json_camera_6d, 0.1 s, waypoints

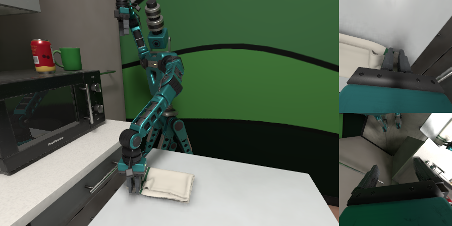R -262 -462 1074, 0 95 31, 45 28 -85, 94. L -134 288 712, 1 95 32, -100 -2 9, 17. Camera 1259, 0 -95 -31
{"right": {"position": [-0.262, -0.462, 1.074], "rotation": [0.892, -0.142, 0.429, 0.452, 0.277, -0.848], "gripper": 0.094}, "left": {"position": [-0.134, 0.288, 0.712], "rotation": [-0.089, 0.315, -0.945, -0.996, -0.023, 0.086], "gripper": 0.017}}

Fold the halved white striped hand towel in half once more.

{"right": {"position": [-0.262, -0.462, 1.073], "rotation": [0.892, -0.142, 0.429, 0.452, 0.277, -0.848], "gripper": 0.094}, "left": {"position": [-0.135, 0.290, 0.713], "rotation": [-0.089, 0.314, -0.945, -0.996, -0.023, 0.086], "gripper": 0.012}}
